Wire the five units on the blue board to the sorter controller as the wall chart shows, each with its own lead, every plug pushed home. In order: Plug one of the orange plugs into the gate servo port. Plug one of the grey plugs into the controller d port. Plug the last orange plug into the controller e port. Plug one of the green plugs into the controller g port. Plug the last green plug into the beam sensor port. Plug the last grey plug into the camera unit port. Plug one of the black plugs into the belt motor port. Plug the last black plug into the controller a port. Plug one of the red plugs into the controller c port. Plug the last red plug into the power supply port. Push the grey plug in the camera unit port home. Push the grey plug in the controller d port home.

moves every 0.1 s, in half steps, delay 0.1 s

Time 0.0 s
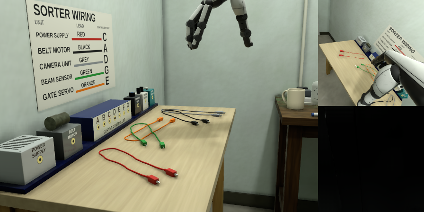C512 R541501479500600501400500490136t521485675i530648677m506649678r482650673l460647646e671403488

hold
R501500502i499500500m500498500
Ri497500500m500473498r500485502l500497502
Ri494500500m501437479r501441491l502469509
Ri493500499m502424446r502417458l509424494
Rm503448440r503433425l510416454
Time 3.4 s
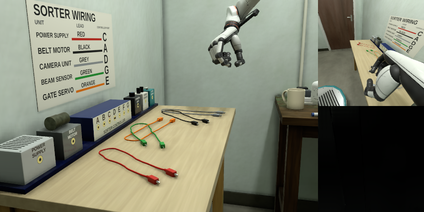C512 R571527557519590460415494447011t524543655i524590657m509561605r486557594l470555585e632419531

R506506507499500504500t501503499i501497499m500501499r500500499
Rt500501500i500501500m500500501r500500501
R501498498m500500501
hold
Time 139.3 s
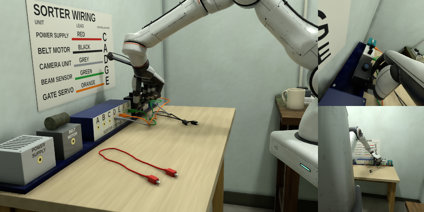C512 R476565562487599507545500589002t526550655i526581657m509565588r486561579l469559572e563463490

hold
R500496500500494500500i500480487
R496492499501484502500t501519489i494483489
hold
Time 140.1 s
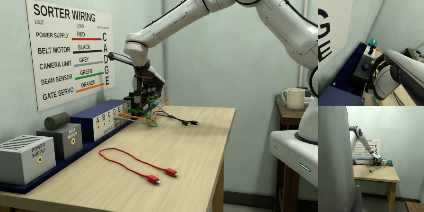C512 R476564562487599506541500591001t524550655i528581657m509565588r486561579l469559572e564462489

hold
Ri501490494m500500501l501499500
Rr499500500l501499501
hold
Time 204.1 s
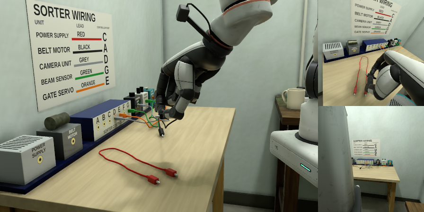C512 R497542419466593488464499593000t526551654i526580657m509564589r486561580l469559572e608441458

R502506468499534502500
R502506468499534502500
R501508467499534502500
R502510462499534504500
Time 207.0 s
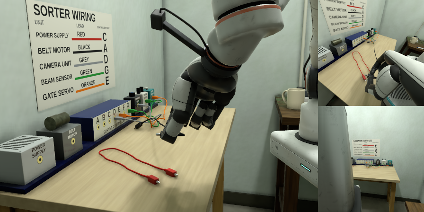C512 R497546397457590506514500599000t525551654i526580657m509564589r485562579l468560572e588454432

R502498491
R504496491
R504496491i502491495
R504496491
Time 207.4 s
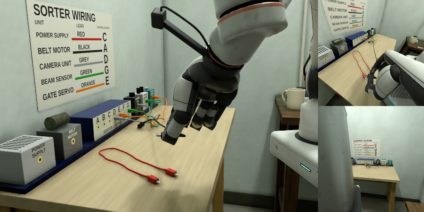C512 R497546394457590506514500599000t525551654i526580657m509564589r485562579l468560572e587455430

R503498489
R501496489
R502496491
R502498491
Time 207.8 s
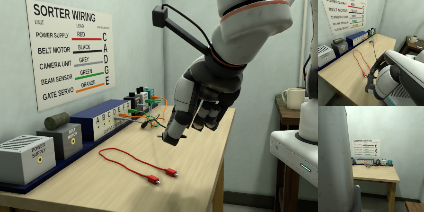C512 R497546392457590506514500599000t525551654i526580657m509564589r485562579l468560572e587456429

R504498491
R504496491
R502494491
R502496491t503508497
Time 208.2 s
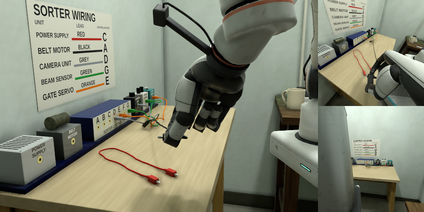C512 R498545389457590506514500599000t525551654i526580657m509564589r485562579l468560572e587456428

R502498491
R503498489
R503496489
R502496491
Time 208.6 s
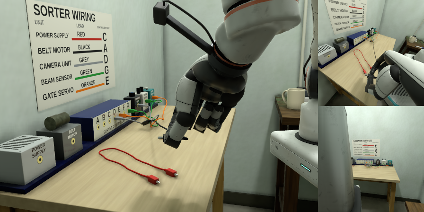C512 R498545387457590506514500599000t525551654i526580657m509564589r485562579l468560572e586458426

R502496491
R504496491
R504496491t503510496i502489494l501499501
R502496491t503512495i502487493
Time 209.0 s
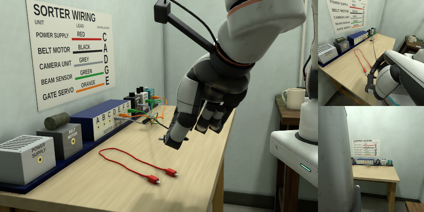C512 R498545384457590506514500599000t525551654i526580657m509564589r485562579l468560572e586458425

R501496489t503514494i502485492
R503496489t504516493i503484490
R504496491t504518492i504482489
R502496491t504519491i504481488
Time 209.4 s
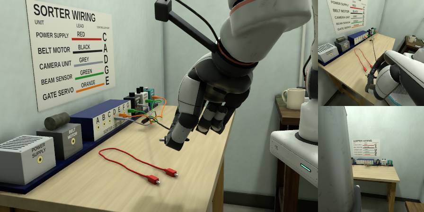C512 R498544382457590506514500599000t525551654i526580657m509564589r485562579l469559572e586460423

R502496491
R503496489
R503496489
R503498489
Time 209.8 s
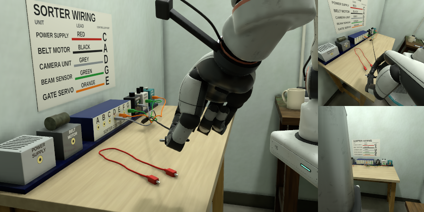C512 R499544379457590506514500599000t525552654i527580657m509564589r485562579l469559572e585461422

R502498491
R503496489
R503494489
R502496491
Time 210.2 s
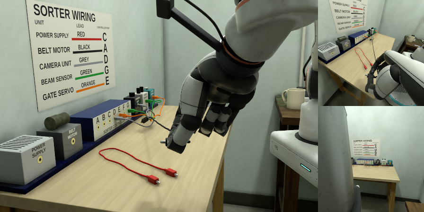C512 R499544377457590506514500599000t525552654i527580657m509564589r485562579l469559572e585462420

R502496491
R503496489
R502498506
hold
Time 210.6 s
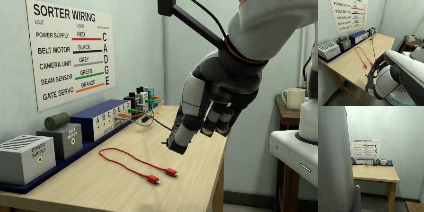C512 R499543374457590506514500599000t525552654i527580657m509564589r485562579l469559572e585463419

hold
hold
hold
hold
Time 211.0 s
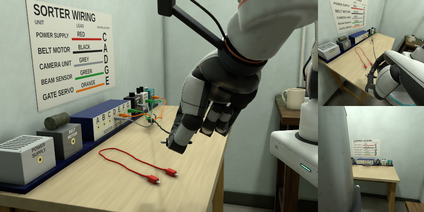C512 R499543376457590506514500599000t525552654i527580657m509564589r485562579l469559572e585462420

Rt504515493i502483489
Rt503510495i501487492m500500498r500501498l500501499
Rt504507497i502491494m500500499r500500499
Rt503509496i502489494
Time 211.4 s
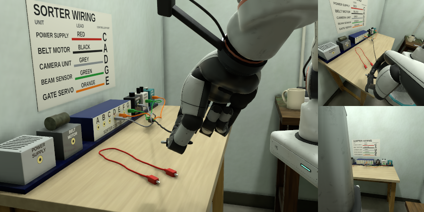C512 R499543376457590506514500599000t525551654i526580657m509564588r485562579l468559572e585462420

Rt503512495i502487493m500500501l501500501
Rt503514494i503485492r500500501
Rt503516492i503484490
Rt504518492i504482489
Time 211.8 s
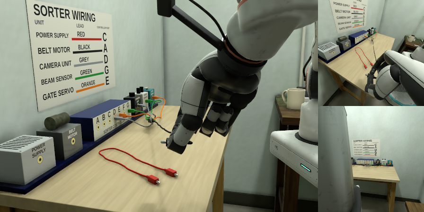C512 R499543376457590506514500599000t526551654i526580657m509564588r485562579l468560572e585462420

Rt504519491i504481488
hold
hold
hold
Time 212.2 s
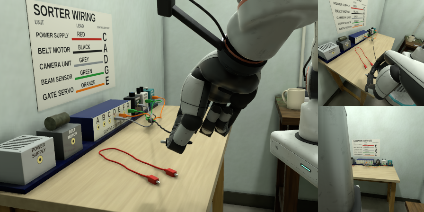C512 R499543376457590506514500599000t526552654i527580657m509564588r485562579l468560572e585462420

Rt503518491
Rt503513494i502484491r500500499
Rt502509496i501489493m500500499r500501498l500500499
R502498499t502507497i501491495r500500499
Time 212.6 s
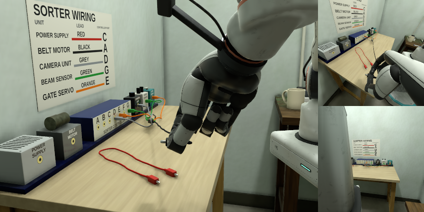C512 R499543376457590506514500599000t526552654i527580657m509564588r485562579l468560572e585462420

R505498497l501500500
R509498495m500500501
R511498495
R511498495t502510496i501489494
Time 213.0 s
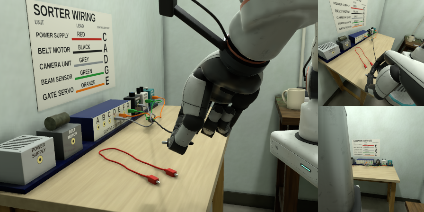C512 R500544375457590506514500599000t526551654i526580657m509564588r486562579l468560571e585463419

R511498493t503512495i502487492
R511498493t503514494i503485491
R511498493t503516493i503483490
R509498494t504518491i504481488
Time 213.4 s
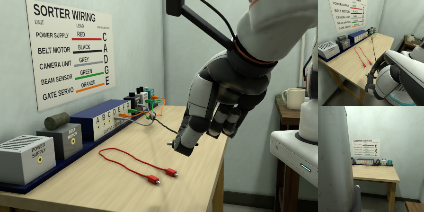C512 R502544373457590506514500599000t526551654i526580657m509565588r486562579l468560571e586463418

R509498494
R509498495i504482489
R510498497t501513494i503486492m500500499
R509496495t500509496i502490495r500501499l500500499
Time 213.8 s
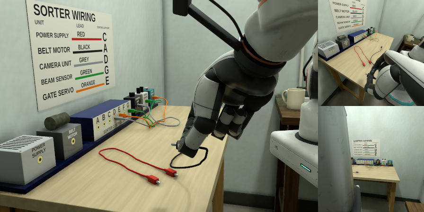C512 R504544371457590506514500599000t528551654i526580656m509565588r486562579l468560571e586463418

R511496493t500508497i502492496r500500499l501500500
R511498493
R509498495i501491495m500500501r500500501
R509498495
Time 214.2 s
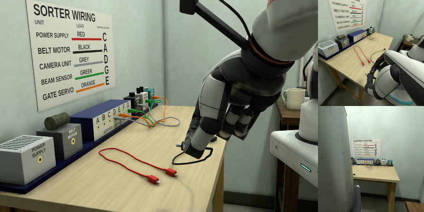C512 R506544370457590506515500599000t527551654i527580656m509564588r486562578l469560571e587463417

R509498495
R509498495
R509498495
R511498495
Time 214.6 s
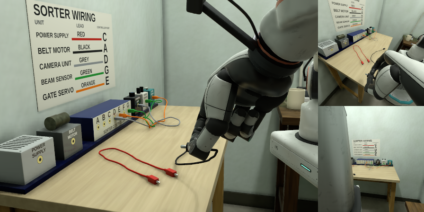C512 R507543368457590506515500599000t527551655i526580656m509565588r486562579l469560571e588464416

R511498495
R507498496
hold
hold
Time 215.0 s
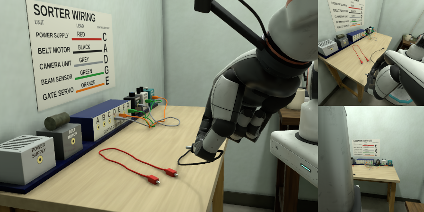C512 R509543367457590506515500599000t527551655i526580656m509565588r486562579l469560571e588464415

hold
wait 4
R488498516
R471500531t500508496r499499500l500499501
R454502552500502500500
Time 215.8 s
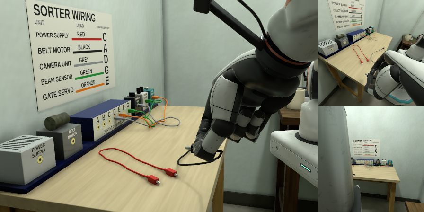C512 R508544368457590506515500599000t527551655i526580656m509565588r486562579l469560571e588464416

R442506569
R441510580500504500500
R443512581500506500500t500510495i502490494
R447512582501506502500t500513494i502488493
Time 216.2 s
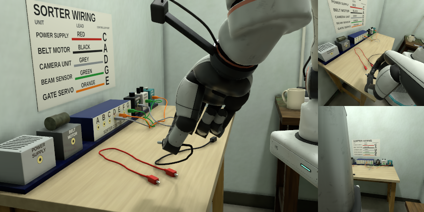C512 R496546382457590507516500599000t527551654i526580656m509565588r485561579l468559572e584461422

R450514584501506502500t501515493i503486492
R450516586501506502500t501516492i503484491
R448518586500506500500t501518491i504482490
R450518584500506500500t501519490i504481489
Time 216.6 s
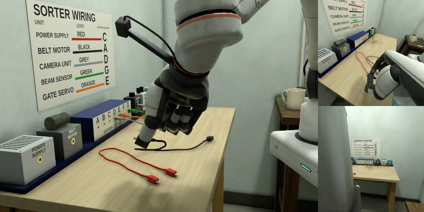C512 R484549400457590509521500598000t526551654i526580656m509565588r485561579l468559572e579460429

R450518584501506502500
R451518581501506502500
R447520582501506502500
R447522580501506502500
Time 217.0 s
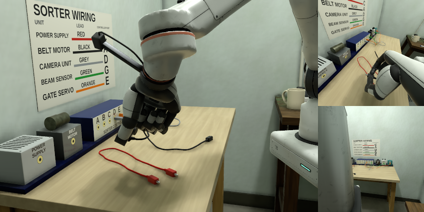C512 R472554418458590511525500597000t526551654i526579656m509565588r485561579l468559572e573460434

R444524579502506501500
R441524574502506501500
R438524570
R444520554501504502500
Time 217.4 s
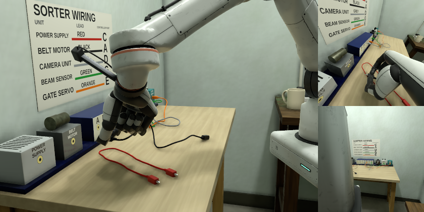C512 R459560436459590513529499596000t526551654i526579656m509565588r485561579l468559572e565464439

R453516541
R467512525
R481506513
R493500504
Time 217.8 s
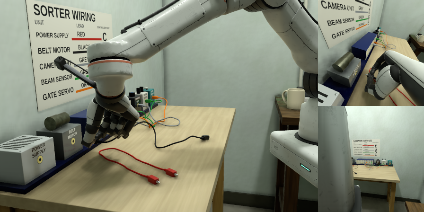C512 R449564445459590514531499595000t526551654i526579656m509565588r485561579l468559572e558470441

Rt501516492i503485491r500501499l501501500
Rt500511495i502489494m500500499r500501498l501501499
Rt500508497i502492496
Rt500508496r500500499
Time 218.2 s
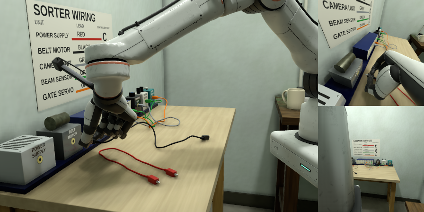C512 R448564445458590514531499595000t526551654i526580656m509564588r485562579l468560572e557471441

Rm500500501l501500501
hold
hold
hold
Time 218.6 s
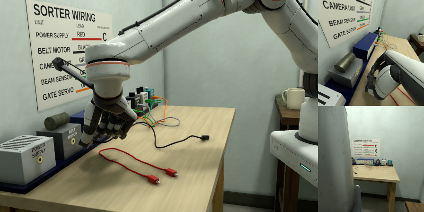C512 R448564445458590514531499595000t526551654i527580657m509564588r485562578l469560571e557471441

R488498501498504494500
R476498502495508489500
R472500505495508491500t500510495i501489494r500500501
R477500508498506494500t501512494i502488493
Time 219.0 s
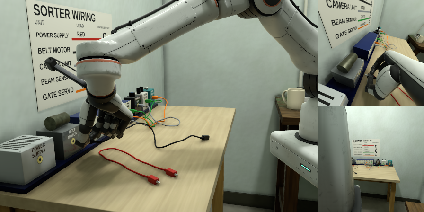C512 R445564445463592514534499594000t525551654i527580657m509565589r486562578l469560572e553475440

R481498507499502496500t502515493i503486492
R487498506t502517492i503484491
R489498505t502516493r500500499
R491498505t501511495i502488494m500500499r500500498l500500499
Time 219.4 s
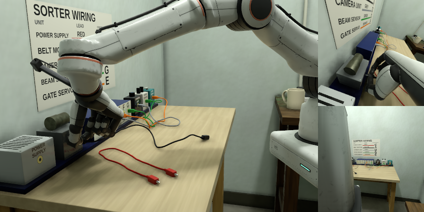C512 R441565446466593514536499593000t525551654i526580657m509565589r486562579l469560572e549481440

R495498503t501508496i502491495
Rt501510495i502489494r499500500
Rt502512495i502487493m500500501l501500501
Rt502514494i503486492r500500501
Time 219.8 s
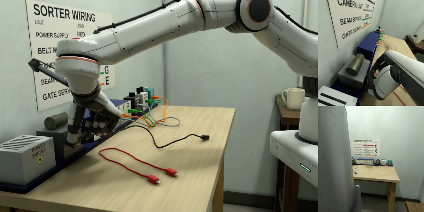C512 R440565447466593514536499593000t525551654i526580657m509565588r486562578l468560571e548483440

Rt502516492i503484490
Rt503519491i504481489
R497498503
R495498503499502502500
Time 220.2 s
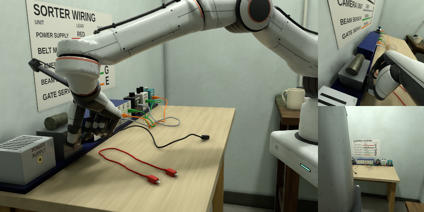C512 R440565447466593514536499593000t525551654i526580657m509565589r486561579l468560572e548482440

R495498503
R493498504500502500500
R491498505
R489498505500502500500
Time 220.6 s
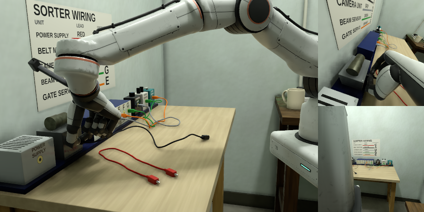C512 R439565447466593514538500593000t525551654i526580657m509565589r486561579l468560572e547484440

R489498507500504500500
R489498507500504500500
R489498507
R489500507500502500500
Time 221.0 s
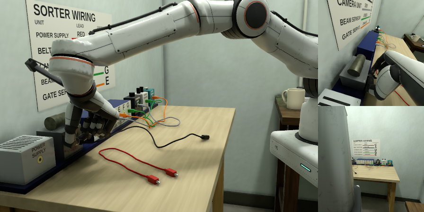C512 R439565447466593515541500591000t523552654i526580657m509565589r486561579l468560572e546486440

R491500505
R493500506500502500500
R493498506500502500500
hold
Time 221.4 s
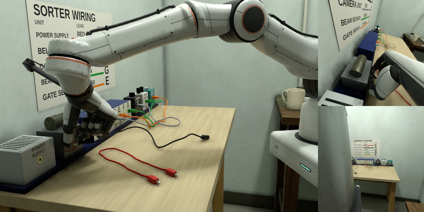C512 R438565447467593516542500591000t522552654i526580657m509565589r486561579l468560572e545488440

R495498505500496500500
R499498504501492502500
R501498504
hold
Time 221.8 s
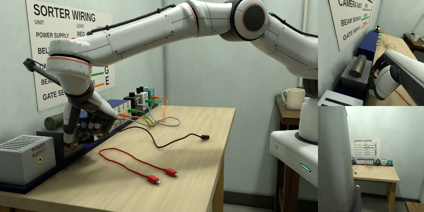C512 R438565447466593515540500592000t522552654i526580657m509565589r486561579l468560572e546487440

R499498502499498498500
Rt506519491i504481488
hold
Rt505514493i503485491
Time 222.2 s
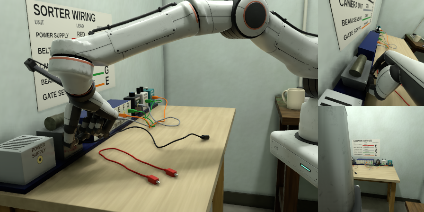C512 R438565447466593515539500592000t523552654i526580657m509565589r486561579l468560572e546486440

R501496504t501505498i500495497
R502496501t499499500i499500500
R502498501t499499500i499501500
Rt500498500i500502500
Rt500498500i500502500
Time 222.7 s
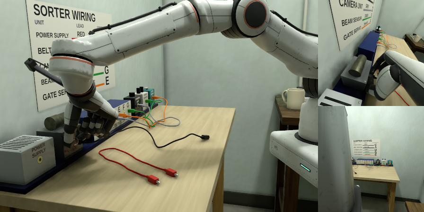C512 R438565447466593515539500592002t523550654i525582657m509565589r486561579l468560572e546486440

R502496501t500494501i499507500m500499502r500499502l500499502
R506480500t501493500i499507499m500499508r500500505l501496504
R514464498t501496500m500499508r500499506l500499506
R537450490t501500500i500501500m499500509r500495507l501500506
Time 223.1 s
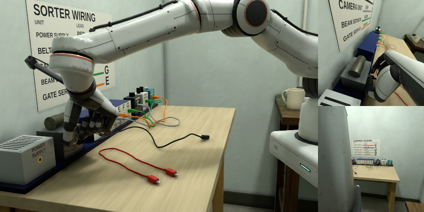C512 R439562447466593515539500592011t523544654i525589657m509563594r486561583l469557575e547485440

R559446482m499499508r500497508l501499504
R572448477m500498506l501499503
R579454477t501500500m500499504r500500503l500500502
R581460476r500500502l500500502
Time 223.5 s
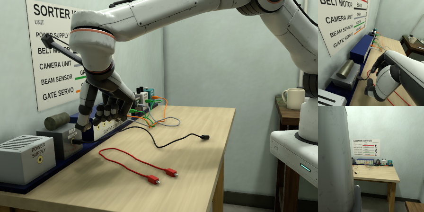C512 R451552443465593514539500592009t524544654i525590657m509561603r486557592l469557581e556472441

R581466476r500500502l501500502
R571478479
R558488485l501499501
R539494490l500499501
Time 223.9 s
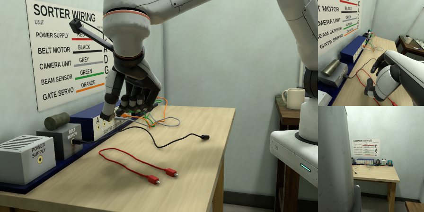C512 R467545438465592514538500592010t525544654i525589657m509561605r486557594l470557583e569460442

R523496494l500499501
R512500497
R506500500
hold
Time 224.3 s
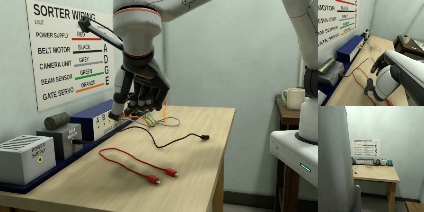C512 R471545436466593515539500592010t525544654i525589657m509561605r486557594l469555584e572458442

hold
hold
B502505500
B505513500
B508523500
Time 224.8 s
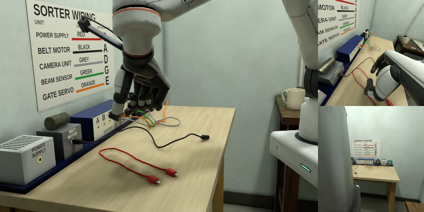C512 R471545435466593514539500592010t525544654i525589657m509561605r486557594l469555584e572458441

Rm500500501 B511532500
B514540500
B517548499
B519553499
